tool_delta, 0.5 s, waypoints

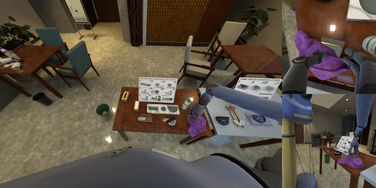R 531 919 391, -1 99 -17, 3 17 99, 56, tips 0 -20 177, 15 58 178, -15 58 178. Base. Camera 1742, 0 80 60, 100 1 0

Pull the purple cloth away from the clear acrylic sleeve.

R500505525500500500501i500500501m500500500 B500500500
